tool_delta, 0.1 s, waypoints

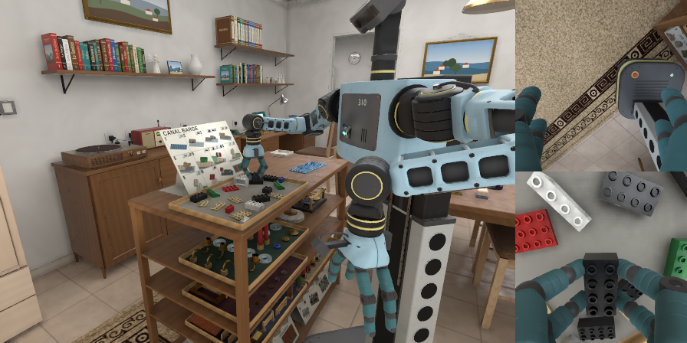R -21 349 1166, 0 100 0, 96 0 27, 21, tips 19 -18 130, 19 18 130, -19 18 130, -19 -18 130. L 175 361 437, 0 100 0, -20 0 98, 112, tips 19 66 131, 19 -66 131, -19 -66 131, -19 66 131. Base. Camera 421, 0 27 96, 100 2 0

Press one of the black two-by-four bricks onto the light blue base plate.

R527542481499500513485t500504499i500493498m500493498r500507498 L499500499500500500500 B500500501
